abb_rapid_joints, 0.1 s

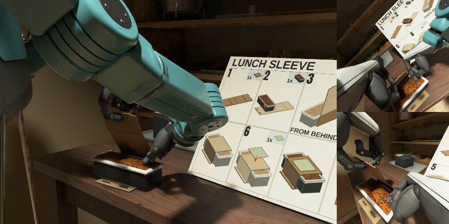R joints 43 -4 -65 40 96 -53 -37, 360 119 53, -57 30 -76, 46 89 0, 0, tips 21 44 80, 19 38 120, 6 44 74. L joints -2 13 -44 127 -31 -106 71, 306 144 135, -2 -1 -100, -80 -60 2, 0, tips 18 -38 107, 19 -56 107, 7 -45 63. Torso joints 404. Base. Camera 237 -647 310, 21 96 -19, 98 -22 -1
T_ROB_R: MoveAbsJ [42.9,-3.9,-64.5,40.0,95.9,-53.2,-37.5], vmax, fine, tool0;
T_ROB_R: g_MoveTo 0.0;
T_ROB_R: Set_thumb [20.8,43.8,80.3];
T_ROB_R: Set_index [19.0,38.5,119.8];
T_ROB_R: Set_middle [6.0,43.5,74.5];
T_ROB_L: MoveAbsJ [-1.8,13.2,-43.8,127.1,-31.0,-106.2,71.4], vmax, fine, tool0;
T_ROB_L: g_MoveTo 0.0;
T_ROB_L: Set_thumb [18.1,-38.3,107.1];
T_ROB_L: Set_index [18.6,-55.7,107.3];
T_ROB_L: Set_middle [6.7,-45.0,62.6];
Set_torso [404.2];
Set_base [0.0,0.0,0.0];

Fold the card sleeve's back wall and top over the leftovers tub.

T_ROB_R: MoveAbsJ [42.6,-4.0,-64.5,39.3,95.9,-53.1,-38.4], vmax, fine, tool0;
T_ROB_R: Set_thumb [20.8,43.9,80.0];
T_ROB_R: Set_index [17.7,44.2,122.7];
T_ROB_R: Set_middle [5.7,43.7,74.9];
T_ROB_L: MoveAbsJ [-2.5,12.5,-44.4,127.1,-31.7,-106.5,71.4], vmax, fine, tool0;
T_ROB_L: g_MoveTo 0.2;
T_ROB_L: Set_thumb [18.2,-46.2,102.0];
T_ROB_L: Set_index [19.7,-48.3,103.4];
T_ROB_L: Set_middle [6.8,-45.1,62.5];
Set_base [-0.2,0.0,0.0];
